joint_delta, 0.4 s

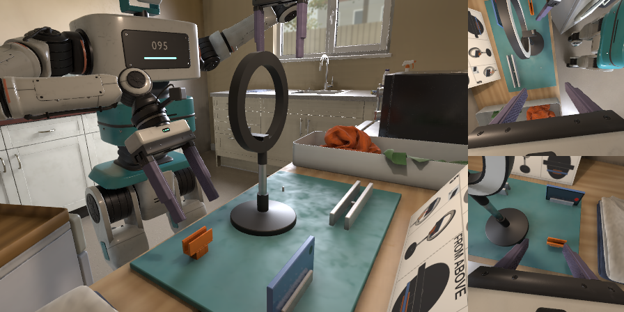R joints 67 51 -83 130 -137 78 -111, 459 -149 914, 51 12 -85, 21 -98 -1, 90. L joints 125 40 -92 97 120 -107 -21, 410 184 1194, 0 0 -100, -99 -15 0, 100. Torso joints 390. Base. Camera 874 -452 1161, -68 67 -29, 71 70 -4

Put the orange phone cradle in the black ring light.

R494527501479508493495500
